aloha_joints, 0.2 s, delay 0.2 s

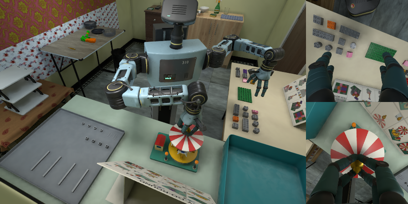R joints 93 22 -82 98 95 -99 155, 430 -24 981, 0 0 -100, 21 -98 0, 0, tips 20 -5 130, 19 7 130, -19 5 130, -19 -4 129. L joints 94 141 -81 132 -85 101 159, 167 503 958, -1 0 -100, -98 22 1, 112, tips 19 66 131, 19 -66 131, -19 -66 131, -19 66 131. Torso joints 643. Base. Camera 838 -254 1575, -72 12 -69, 16 99 1
[1.646, 2.458, -1.421, 2.308, -1.481, 1.760, 2.775, 1.00, 0.019, 0.066, 0.131, 0.019, -0.066, 0.131, -0.019, -0.066, 0.131, -0.019, 0.066, 0.131, 1.630, 0.380, -1.423, 1.713, 1.653, -1.725, 2.702, 0.00, 0.020, -0.005, 0.130, 0.019, 0.007, 0.130, -0.019, 0.005, 0.130, -0.019, -0.004, 0.129, 0.643, 0.000, 0.000, 0.000]

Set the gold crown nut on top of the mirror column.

[1.646, 2.458, -1.421, 2.308, -1.481, 1.761, 2.775, 1.00, 0.019, 0.067, 0.131, 0.019, -0.066, 0.131, -0.019, -0.066, 0.131, -0.019, 0.066, 0.131, 1.629, 0.379, -1.424, 1.713, 1.652, -1.725, 2.880, 0.00, 0.018, 0.002, 0.127, 0.019, -0.006, 0.123, -0.019, -0.006, 0.124, -0.019, 0.006, 0.124, 0.643, 0.000, 0.000, 0.000]
